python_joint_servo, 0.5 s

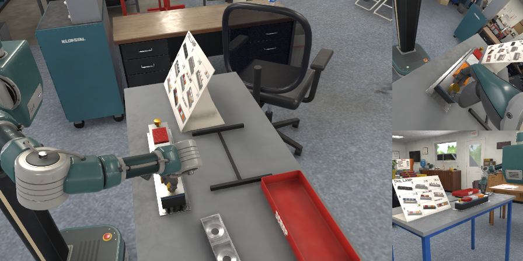R joints 90 52 -107 80 131 -72 -97, 515 -211 92, 0 0 -100, -37 93 0, 19, tips 18 31 123, 24 65 125, 6 65 124, -10 43 56, -22 42 51. Torso joints 734. Base. Camera 568 -887 828, 4 78 -62, 99 -9 -5
arm.servo_j([1.562, 0.909, -1.876, 1.397, 2.292, -1.264, -1.685])
arm.gripper.move(0.019)
arm.move_thumb(0.018, 0.031, 0.123)
arm.move_index(0.024, 0.065, 0.125)
arm.move_middle(0.006, 0.065, 0.124)
arm.move_ring(-0.010, 0.043, 0.056)
arm.move_little(-0.022, 0.042, 0.051)
torso.move(0.734)
base.move(0.000, 0.000, 0.000)

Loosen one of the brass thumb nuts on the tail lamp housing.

arm.servo_j([1.573, 0.608, -1.924, 1.208, 2.058, -1.782, -2.559])
arm.gripper.move(0.004)
arm.move_thumb(0.018, 0.059, 0.111)
arm.move_index(0.022, 0.053, 0.121)
arm.move_middle(0.005, 0.054, 0.120)
arm.move_little(-0.021, 0.041, 0.052)
torso.move(0.735)
base.move(0.000, 0.000, -0.001)
